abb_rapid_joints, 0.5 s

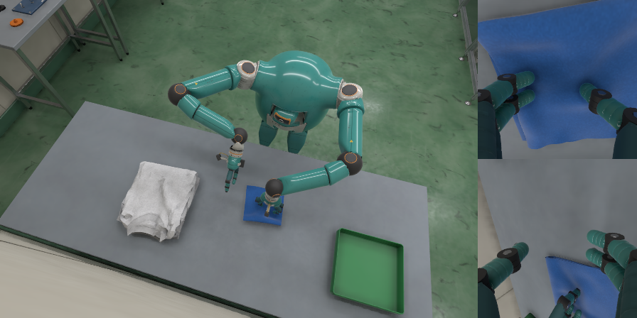R joints 109 72 -92 131 -134 72 96, 528 -173 98, 64 0 -77, -77 0 -64, 64, tips 0 -41 145, 12 40 147, -12 40 147. L joints 109 35 -87 76 -86 78 -30, 553 23 19, 0 1 -100, -7 -100 0, 50, tips 0 34 145, 12 -33 147, -12 -33 147. Torso joints 413. Base. Camera 967 -7 1218, -45 -13 -88, -29 96 1
T_ROB_R: MoveAbsJ [109.2,72.0,-92.0,131.4,-133.9,71.8,96.3], vmax, fine, tool0;
T_ROB_R: g_MoveTo 64.3;
T_ROB_R: Set_thumb [0.0,-41.1,145.5];
T_ROB_R: Set_index [11.5,40.3,146.6];
T_ROB_R: Set_middle [-11.5,40.3,146.7];
T_ROB_L: MoveAbsJ [109.2,34.8,-86.6,75.8,-86.2,77.9,-30.0], vmax, fine, tool0;
T_ROB_L: g_MoveTo 50.1;
T_ROB_L: Set_thumb [0.0,33.9,145.1];
T_ROB_L: Set_index [11.5,-33.1,146.7];
T_ROB_L: Set_middle [-11.5,-33.4,146.7];
Set_torso [413.2];
Set_base [0.0,0.0,0.0];

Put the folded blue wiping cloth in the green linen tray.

T_ROB_R: MoveAbsJ [109.2,72.0,-92.0,131.3,-133.9,71.8,96.3], vmax, fine, tool0;
T_ROB_R: g_MoveTo 64.4;
T_ROB_R: Set_thumb [0.0,-41.0,145.5];
T_ROB_R: Set_index [11.5,40.4,146.6];
T_ROB_R: Set_middle [-11.5,40.4,147.0];
T_ROB_L: MoveAbsJ [109.0,34.7,-86.6,75.6,-86.2,77.7,-30.1], vmax, fine, tool0;
T_ROB_L: g_MoveTo 50.6;
T_ROB_L: Set_thumb [0.0,34.0,145.1];
T_ROB_L: Set_index [11.5,-32.9,146.8];
T_ROB_L: Set_middle [-11.5,-34.7,147.0];
Set_base [-20.1,0.0,0.0];
